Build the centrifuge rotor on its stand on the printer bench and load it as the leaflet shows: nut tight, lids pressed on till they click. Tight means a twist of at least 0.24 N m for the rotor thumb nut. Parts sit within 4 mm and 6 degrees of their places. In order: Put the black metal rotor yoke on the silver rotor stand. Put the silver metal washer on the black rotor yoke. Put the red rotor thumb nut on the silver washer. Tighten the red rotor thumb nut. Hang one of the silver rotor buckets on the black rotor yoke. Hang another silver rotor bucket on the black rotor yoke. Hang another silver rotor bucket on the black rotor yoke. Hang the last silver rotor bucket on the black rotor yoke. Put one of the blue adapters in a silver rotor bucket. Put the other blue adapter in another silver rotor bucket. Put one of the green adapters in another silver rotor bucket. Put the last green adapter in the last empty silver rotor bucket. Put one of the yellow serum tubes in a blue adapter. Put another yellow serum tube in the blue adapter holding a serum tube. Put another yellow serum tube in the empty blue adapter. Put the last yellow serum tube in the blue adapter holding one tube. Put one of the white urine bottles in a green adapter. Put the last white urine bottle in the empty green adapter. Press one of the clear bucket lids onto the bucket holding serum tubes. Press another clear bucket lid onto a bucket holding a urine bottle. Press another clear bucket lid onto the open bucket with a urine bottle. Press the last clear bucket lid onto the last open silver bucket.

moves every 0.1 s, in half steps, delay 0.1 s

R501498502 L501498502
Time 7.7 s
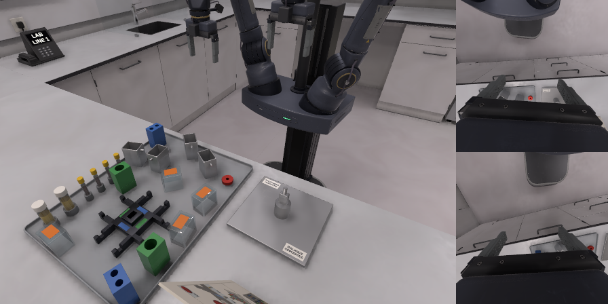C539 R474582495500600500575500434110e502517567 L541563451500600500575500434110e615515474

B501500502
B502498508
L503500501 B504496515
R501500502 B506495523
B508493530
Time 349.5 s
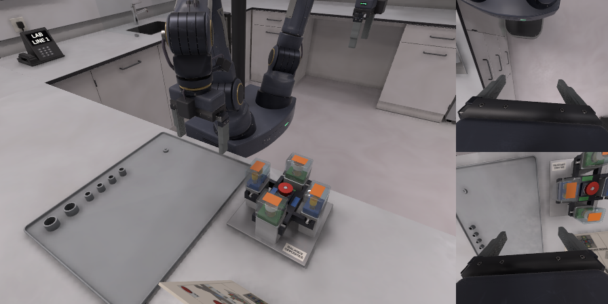C539 R481588371500600500583500444110e480513447 L601563469500600500562500578110e575515542

done
